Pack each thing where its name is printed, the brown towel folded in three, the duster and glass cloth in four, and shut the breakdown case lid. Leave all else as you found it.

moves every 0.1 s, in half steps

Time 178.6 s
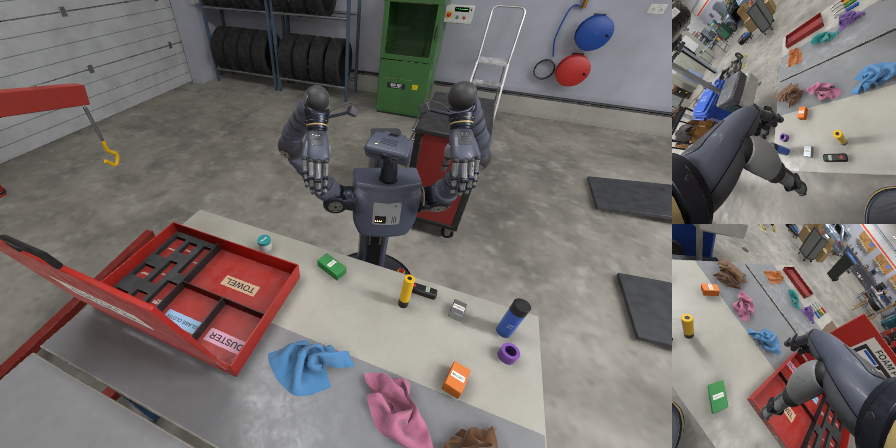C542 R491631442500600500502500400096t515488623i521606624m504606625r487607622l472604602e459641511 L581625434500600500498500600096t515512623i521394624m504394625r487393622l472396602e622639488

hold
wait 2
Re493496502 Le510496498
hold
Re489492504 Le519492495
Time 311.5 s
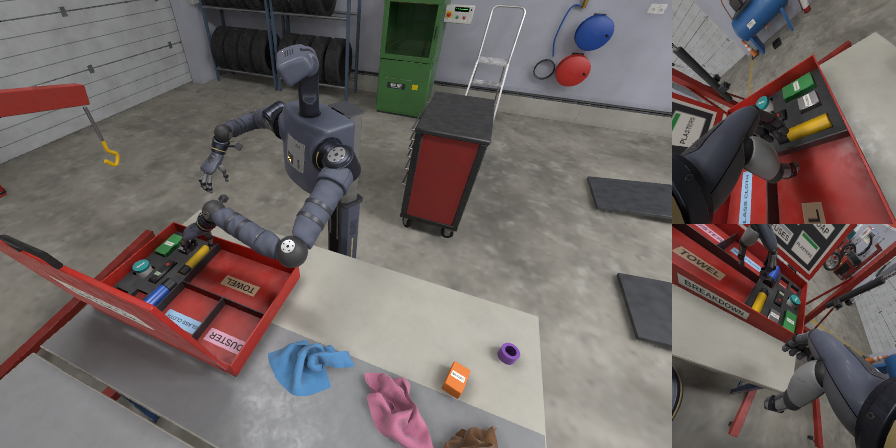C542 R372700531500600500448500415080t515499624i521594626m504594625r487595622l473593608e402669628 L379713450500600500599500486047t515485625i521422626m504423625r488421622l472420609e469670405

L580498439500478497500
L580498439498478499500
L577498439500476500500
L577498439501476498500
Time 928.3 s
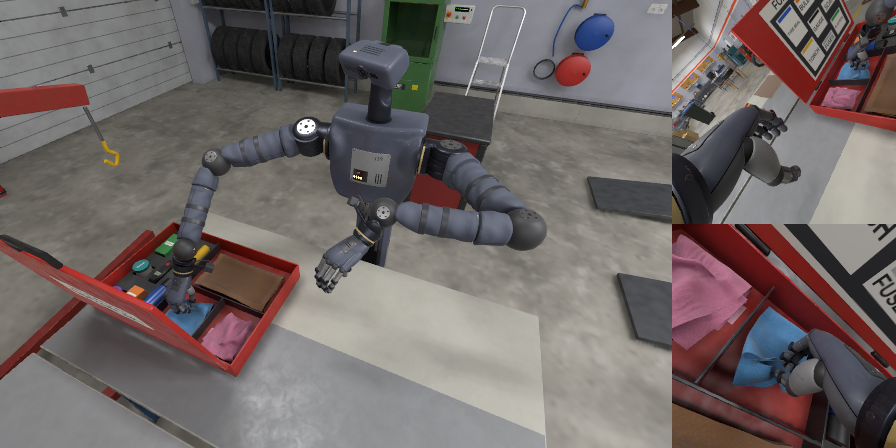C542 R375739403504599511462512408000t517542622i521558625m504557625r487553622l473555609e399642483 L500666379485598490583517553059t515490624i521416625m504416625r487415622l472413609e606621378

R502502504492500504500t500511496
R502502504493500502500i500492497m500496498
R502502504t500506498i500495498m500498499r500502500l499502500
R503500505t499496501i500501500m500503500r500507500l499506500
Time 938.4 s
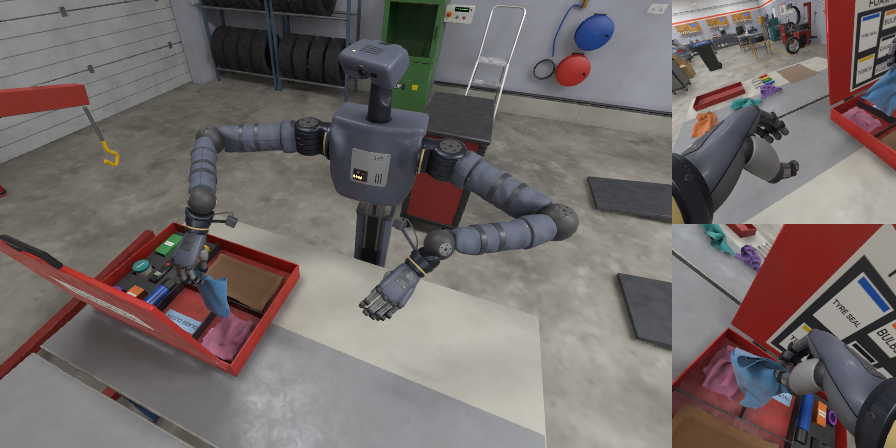C542 R408679387500600500464500407001t516542623i521557625m504558625r487554622l473555610e396625490 L524671365451586513551516584044t515483624i521424625m504423625r487423622l472421609e639631395

R567500477500496500500e503498461 L510508488510490510500i500501500m500501500
R566502476 L507510488511488509500m500501500r500501500
R566500476500498500500 L506508487511488509500
R566500476500498500500 L506510487511488512500
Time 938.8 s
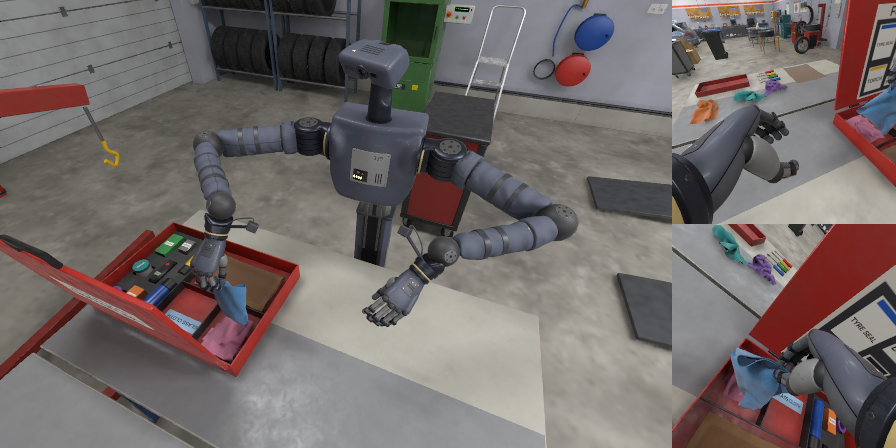C542 R422679382500600500466500406001t516542623i521557625m504558625r487554622l473555610e397626480 L525673362444581515543513589042t515482624i521425625m504424625r487424622l472421609e640632397

R566498476500498500500 L504512488511488512500
R569498476500498500500 L504510488511490512500t500499500l500501500
R567500477500498500500 L503508487511490512500
R567502477500498500500 L503510487511488512500r500501500
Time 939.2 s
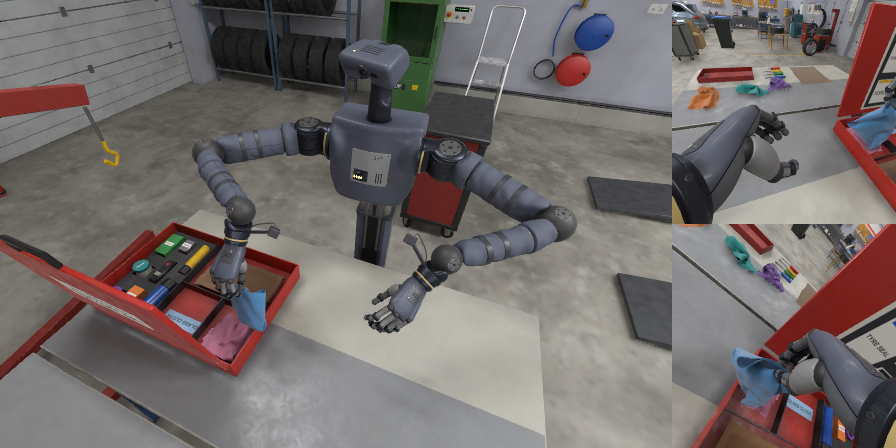C542 R435679377500600500467500406001t516542623i521557625m504558625r487554622l473555610e400627469 L525674359436575517535509593042t515481624i521425625m504424625r487424622l472422609e642635398

R566500476500498500500e519500448 L502510488510488510500m500501500
R566500476500498500500e522494444 L502510491509490508500
R566500476500498500500 L503508493508492509500e500510503
R567500477500498500500 L503508493508492509500t500499500l500501500e505502504
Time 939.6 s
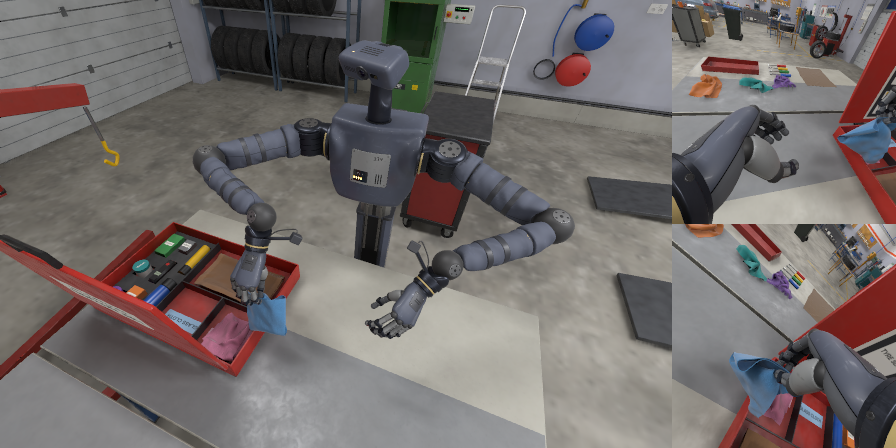C542 R451679371500600500469500405001t516542623i521557625m504558625r487554622l473555610e404626457 L526676357429568517527504596041t515481624i521425625m504425625r487425622l472422609e642637399

R562496478 L503504493505494507500i500501500e499500502
R555502483500498500500 L501506496505494504500
R543500486 L500502497505496504500
R533500488 L500502497505496504500
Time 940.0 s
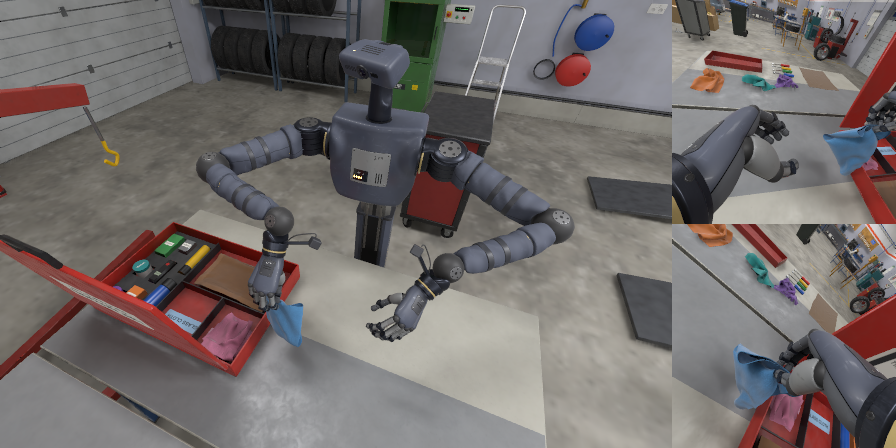C542 R461679368499600500469500405001t516542623i521557625m504558625r487554622l473555610e410626448 L526677356426565517523501597040t515480624i521426625m504425625r487425622l472423609e642638399

R522500492
R515500497500498500500
R507498498 L500500500
hold
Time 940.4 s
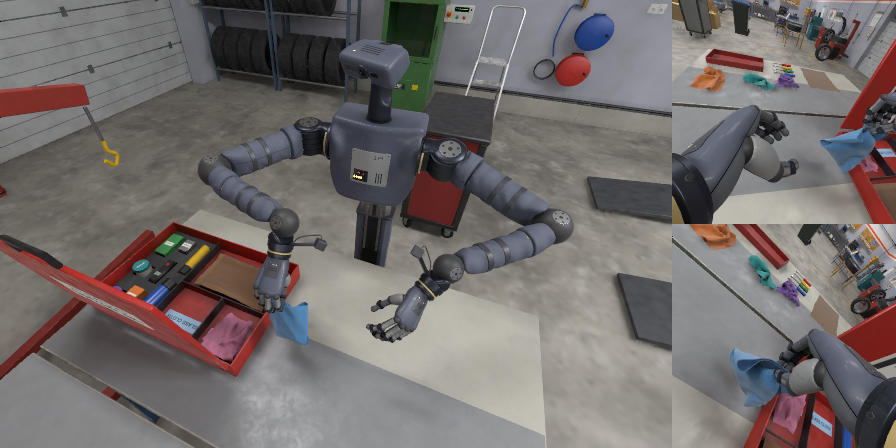C542 R465679366500600500470500405001t516542623i521557625m504558625r487554622l473555610e412627445 L526677355425565517522500598040t515480624i521426625m504425625r487425622l472423609e642638400

hold
hold
hold
hold
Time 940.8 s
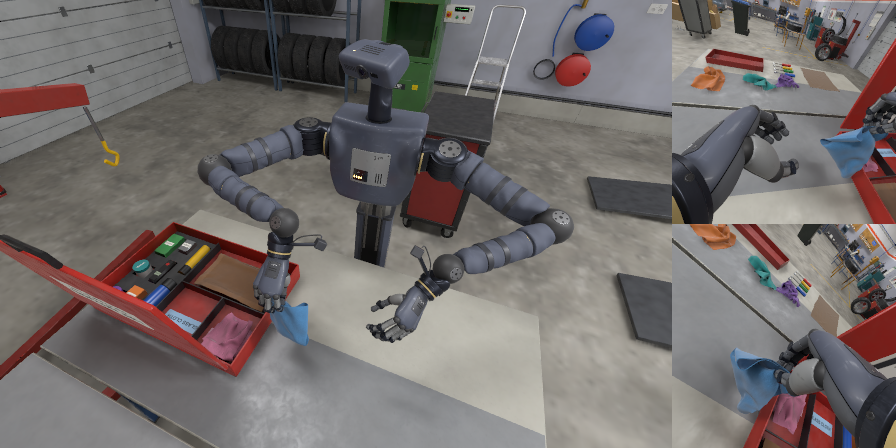C542 R465679366500600500470500405001t516542623i521557625m504558625r487554622l473555610e412627445 L526678355426565517522500598040t515480624i521426625m504425625r487425622l472423609e642638399

hold
hold
hold
hold
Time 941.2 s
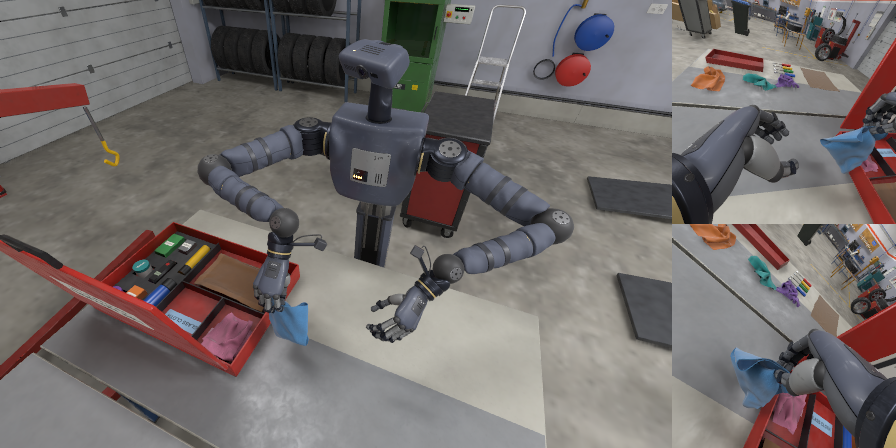C542 R465679366500600500470500405001t516542623i521557625m504558625r487554622l473555610e412627445 L526678355426565517522500598040t515480624i521426625m504425625r487425622l472423609e642638399

hold
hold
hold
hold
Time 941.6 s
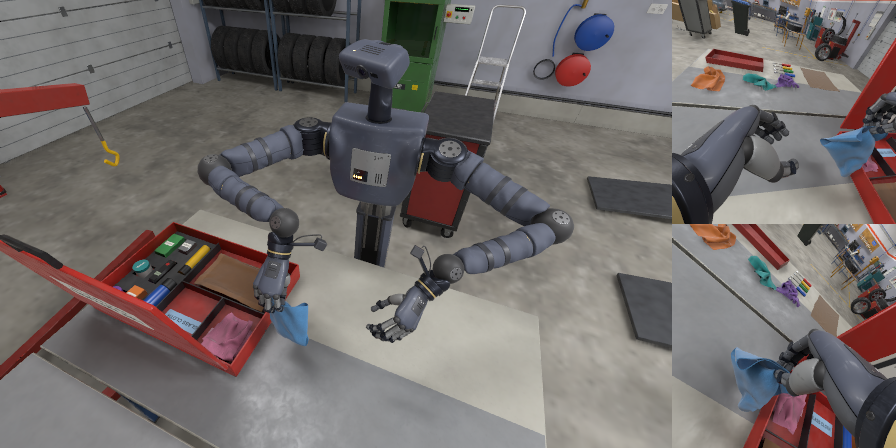C542 R465679366500600500470500405001t516542623i521557625m504558625r487554622l473555610e412627445 L526678355426565517522500598040t515480624i521426625m504425625r487425622l472423609e642638399

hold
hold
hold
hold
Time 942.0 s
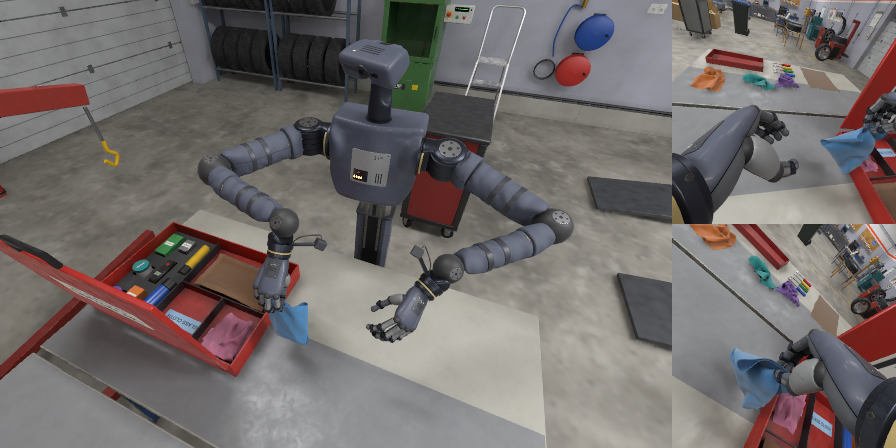C542 R465679366500600500470500405001t516542623i521557625m504558625r487554622l473555610e412627445 L526678355426565517522500598040t515480624i521426625m504425625r487425622l472423609e642638399

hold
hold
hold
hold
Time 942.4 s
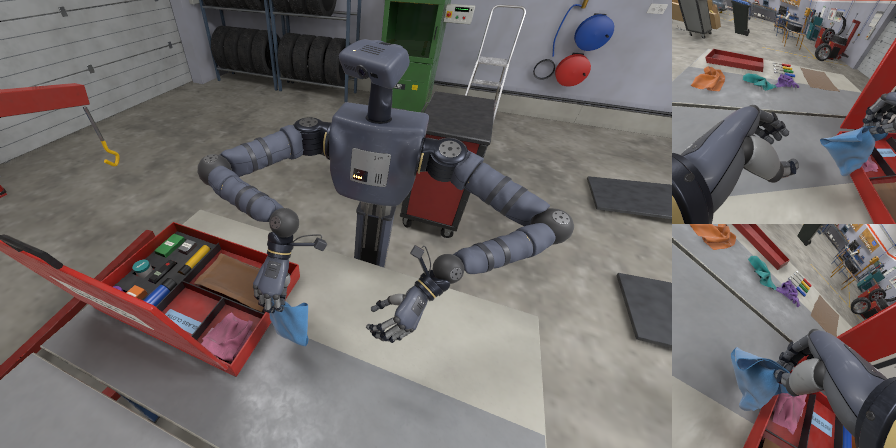C542 R465679366500600500470500405001t516542623i521557625m504558625r487554622l473555610e412627445 L526678355426565517522500598040t515480624i521426625m504425625r487425622l472423609e642638399

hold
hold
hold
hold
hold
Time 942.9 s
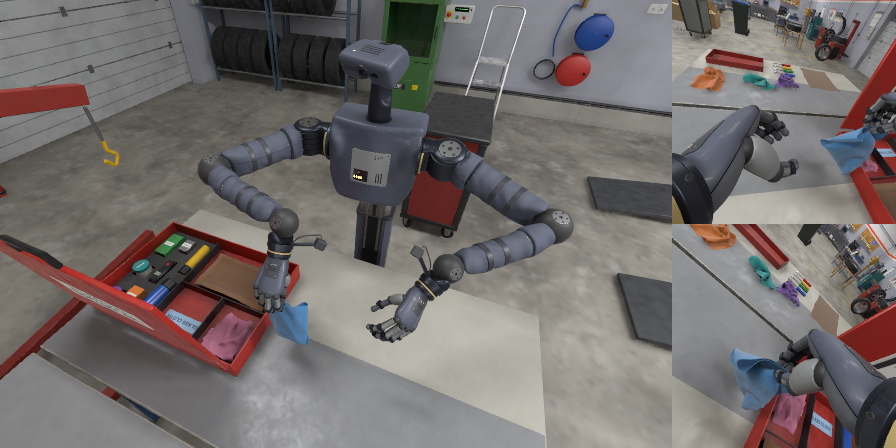C542 R465679366500600500470500405001t516542623i521557625m504558625r487554622l473555610e412627445 L526678355426565517522500598040t515480624i521426625m504425625r487425622l472423609e642638399

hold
L496504505502498501500t500501500i500499500l501500500
L490510510500496503500t500503500i500497500m500498500r500498500l501498500
L481518521500494503500
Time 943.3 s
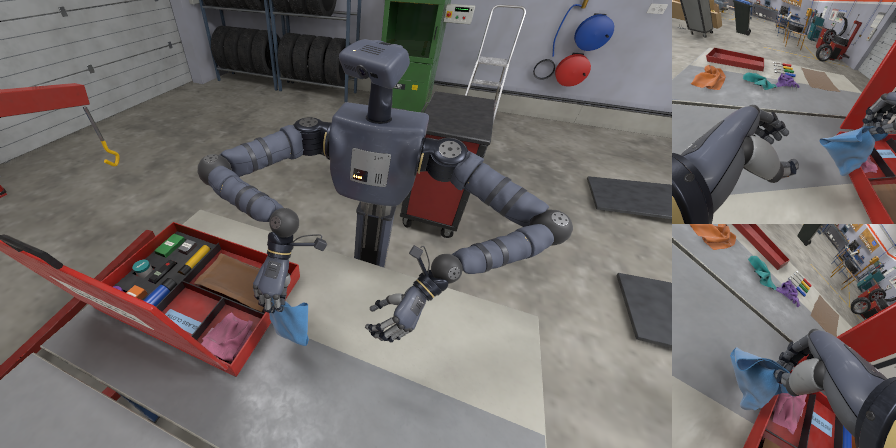C542 R465679366500600500470500405001t516542623i521557625m504558625r487554622l473555610e412627445 L525679356425564516521500598041t515481624i521425625m504425625r487424622l473422609e642640399

L473524530500492503500t500504500i500496500m500496500r500496500l500496500
L467532535500490503500t500504500i500497500m500496500r500496500l500496500
L460538540499488504500t500504500i500497500m500496500r500496500l500496500
L459540541499486504500t500504500i500496500m500496500r500496500l500496500
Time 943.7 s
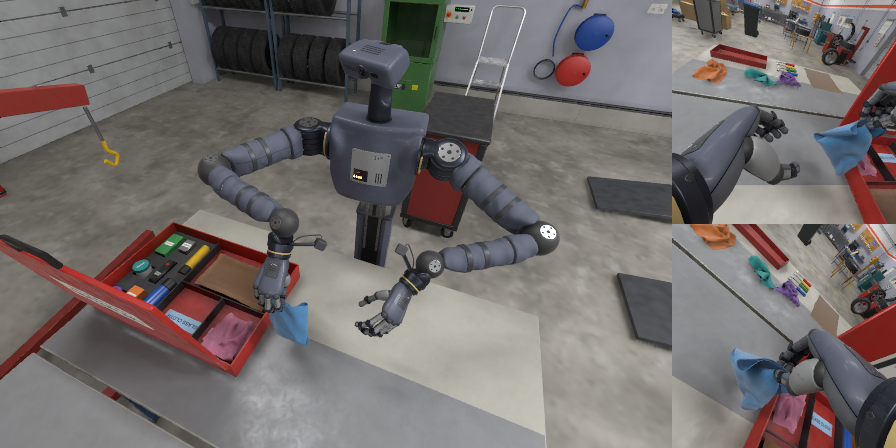C542 R465679366500600500470500405001t516542623i521557625m504558625r487554622l473555610e412627445 L518685363422562510513500599050t515486624i521421625m504420625r487420622l473418609e637651399

L459538544501486506500t500503500r500497500
L459538544501488506500t500505500i500495500m500496500r500496500l500498500
L459538541501488506500i500497500l500497500e457564509
L457538537499488504500t500504500i500496500m500496500r500496500l500496500e451562509
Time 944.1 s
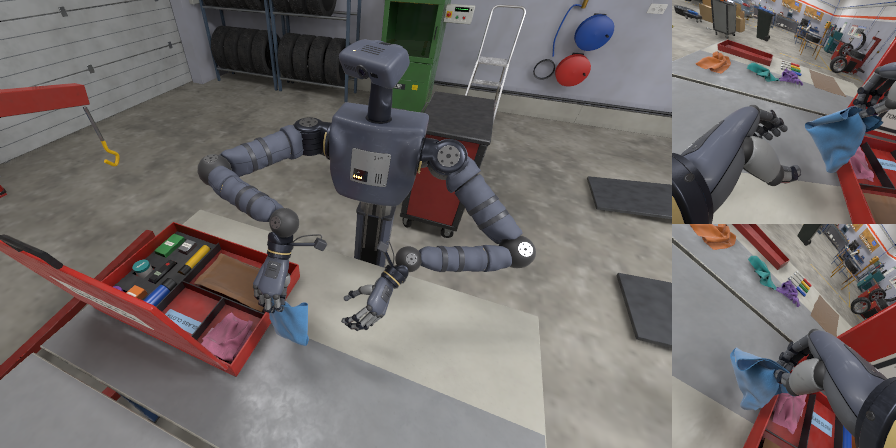C542 R465679366500600500470500405001t516542623i521557625m504558625r487554622l473555610e412627445 L510692371420559504505500600059t515490624i521416625m504416625r487416622l473414609e629665401

L454536532499488504500t500503500i500497500m500497500r500496500l500496500e449560513
L451534522500490503500t500503500i500497500m500497500l500499500
L451532517500490503500i500498500m500498500r500498500l500499500
L449530513500490503500
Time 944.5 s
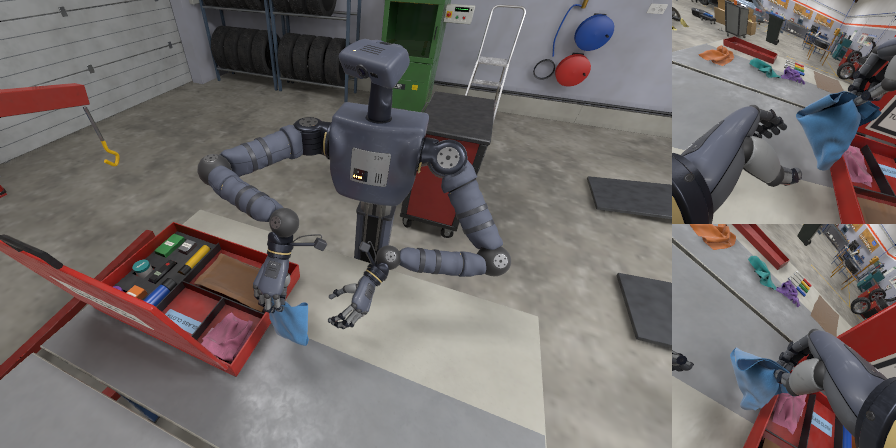C542 R465679366500600500470500405001t516542623i521557625m504558625r487554622l473555610e412626445 L498701377418557496495501600067t515494624i521412625m504412625r487412622l472411609e617678404

L447530511500492503500t500502500i500499500m500498500r500499500l500498499
L447530508500492503500i500499500e442536512
L447528508499492504500i500498500r500498500l500497499e442532512
L448528510500492503500i500499500e442530515
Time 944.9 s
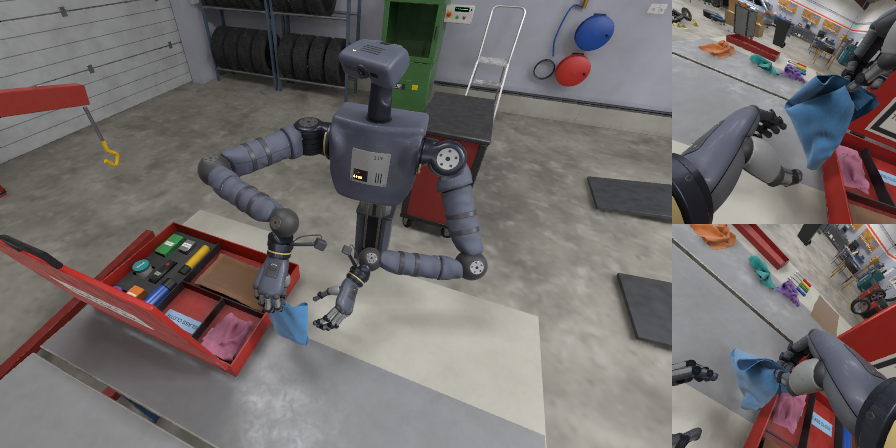C542 R465679366500600500470500405001t516542623i521557625m504558625r487554622l473555610e412627445 L486707379417554491489500599070t515496624i521411625m504411625r487410622l473411609e604686407

L450530508500492503500t500501500i500499500m500499500e442528518
L454526506500492503500e448522517
L459522503
L466520501500498500500
